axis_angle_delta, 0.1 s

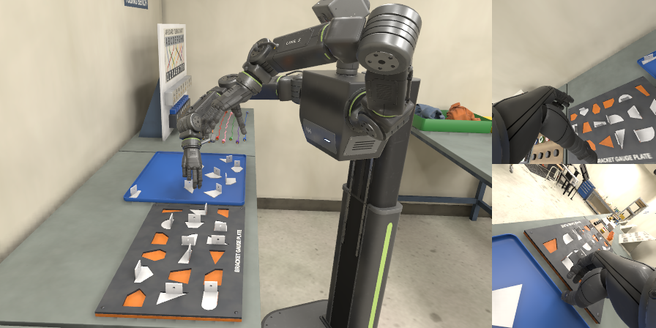R 474 -155 72, 1 1 -100, 14 99 1, 21, tips 13 22 105, 20 55 105, 5 56 105, -9 34 55, -18 32 50. L 459 117 324, 0 0 -100, -100 0 0, 81, tips 13 10 103, 18 -89 104, 3 -90 105, -11 -90 102, -24 -88 86. Base. Camera 705 960 571, -32 -88 -35, -94 33 4

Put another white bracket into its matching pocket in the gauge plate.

right position: 0.0 -7.4 0.0; rotation: -0.37 0.32 0.87 1.9; gripper: 2.1; thumb: 0.0 0.0 0.0; index: 0.0 0.1 0.0; middle: 0.0 0.0 0.0; ring: 0.0 0.0 0.0; little: 0.0 0.0 -0.1
left position: 0.0 0.0 0.0; rotation: 0.54 -0.84 -0.02 0.1
base: 0.0 0.0 0.0
